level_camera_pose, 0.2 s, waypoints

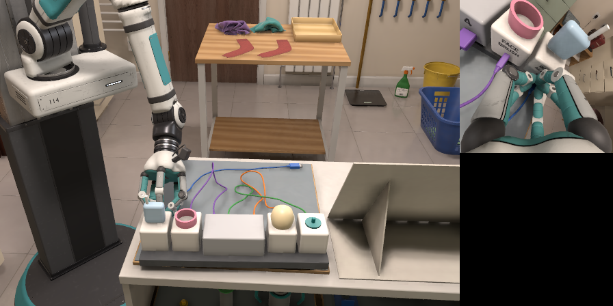R -161 648 778, -2 57 -82, -95 26 20, 8, tips 0 -13 141, 8 -4 140, 5 7 139, -5 14 143, -12 -9 142. Base. Camera 1560, 0 53 85, 100 0 0
R460662444498557418405526520008t500500500i500500500m500500500r500500500l500500500 B500500500

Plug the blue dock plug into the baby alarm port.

R460662444498557418405526520000t500508494i488505491m493490491r509480486l517511488
